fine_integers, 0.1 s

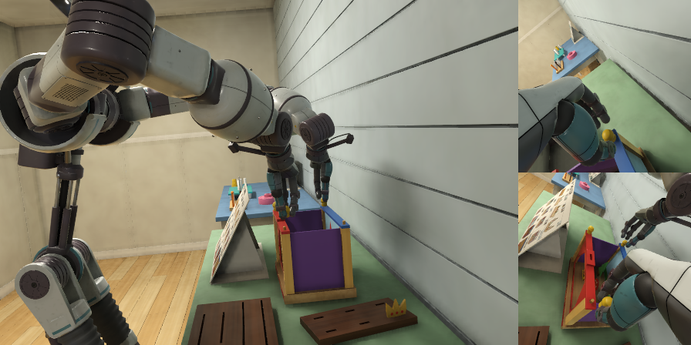R 574 -152 1026, 0 1 -100, 42 91 1, 9, tips 21 42 153, 30 73 154, 6 70 154. L 739 136 1008, 0 0 -100, -9 -100 0, 35, tips 21 -30 153, 30 -85 155, 6 -85 155. Base. Camera 474 -1225 1252, 4 99 -11, 100 -5 -9
57449,-15203,102564,-6775,-30670,-106,898,2150,4244,15305,2983,7341,15402,558,7024,15441,73856,13562,100809,-31350,1367,53,3453,2105,-3046,15311,3000,-8532,15482,599,-8545,15466,0,0,0

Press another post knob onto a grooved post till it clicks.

57452,-15210,102537,-6774,-30667,-106,0,2095,4747,15193,2954,7079,15336,601,6804,15374,73837,13503,100147,-31352,1370,81,3427,2114,-3022,15327,3021,-8554,15481,602,-8554,15463,13,-1,0
